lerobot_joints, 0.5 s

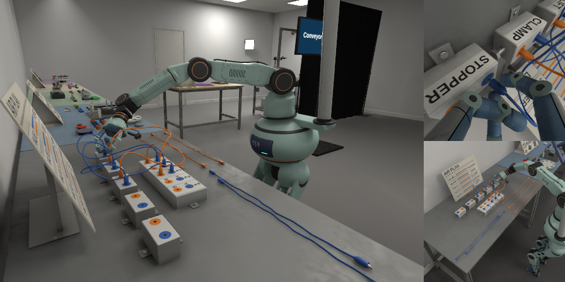R joints 24 70 45 69 62 -111, 738 -126 68, 53 63 -57, 36 44 82, 26, tips 0 29 102, 15 8 147, -15 9 147. Torso joints 286. Base. Camera 904 837 390, -53 -80 -30, -83 55 1
{"j1.pos": 24.1, "j2.pos": 70.4, "j3.pos": 44.8, "j4.pos": 68.5, "j5.pos": 61.6, "j6.pos": -111.2, "grip.pos": 18, "thumb_x.pos": 0.0, "thumb_y.pos": 28.7, "thumb_z.pos": 102.4, "index_x.pos": 15.2, "index_y.pos": 8.2, "index_z.pos": 146.7, "middle_x.pos": -15.1, "middle_y.pos": 8.6, "middle_z.pos": 146.7, "t1.pos": 286.0, "forward.pos": 0.0, "left.pos": 0.0, "turn_left.pos": 0.0}

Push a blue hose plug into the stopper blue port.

{"j1.pos": 24.2, "j2.pos": 68.8, "j3.pos": 46.1, "j4.pos": 68.3, "j5.pos": 61.9, "j6.pos": -110.9, "grip.pos": 16, "thumb_x.pos": 0.0, "thumb_y.pos": 28.6, "thumb_z.pos": 102.5, "index_x.pos": 10.0, "index_y.pos": 5.7, "index_z.pos": 146.2, "middle_x.pos": -11.0, "middle_y.pos": 6.1, "middle_z.pos": 146.8, "t1.pos": 286.0, "forward.pos": 0.0, "left.pos": 0.0, "turn_left.pos": 0.0}
